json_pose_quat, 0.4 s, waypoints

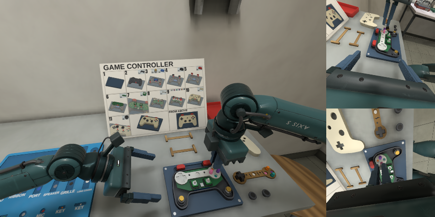R 366 -152 78, 0 0 -100, -98 -18 0, 8. L 337 29 62, 14 -85 -50, -99 -16 0, 110. Base. Head 0 36. Camera 117 0 446, 81 0 -58, 0 -100 0
{"right": {"position": [0.366, -0.152, 0.078], "rotation": [0.001, 0.767, -0.642, 0.002], "gripper": 0.008}, "left": {"position": [0.337, 0.029, 0.062], "rotation": [0.323, 0.661, -0.561, 0.381], "gripper": 0.110}, "base": [0.000, 0.000, 0.000], "head": [-0.001, 0.620]}

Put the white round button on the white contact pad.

{"right": {"position": [0.362, -0.108, 0.068], "rotation": [-0.001, 0.766, -0.642, 0.001], "gripper": 0.007}, "left": {"position": [0.337, 0.029, 0.063]}}
